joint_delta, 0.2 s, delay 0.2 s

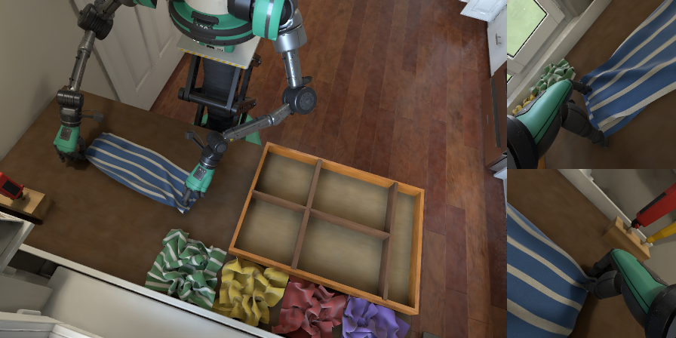R joints 17 48 -23 94 34 -52 24, 525 -335 755, 0 -1 -100, 100 0 0, 0, tips 15 37 124, 21 48 125, 4 46 124, -12 47 122, -28 88 110. L joints 27 32 -45 99 18 -57 30, 507 103 744, 3 -1 -100, -96 29 -3, 96, tips 15 13 123, 24 -106 124, 6 -108 125, -10 -40 66, -21 -39 60. Torso joints 266. Base. Camera 901 366 1764, -47 -8 -88, -30 95 7

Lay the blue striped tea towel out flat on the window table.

Rt504530485i497482491m501493496r500501500l500500500 L506502502512508480499500t500500501i500500500m500506501r500500500l500500500
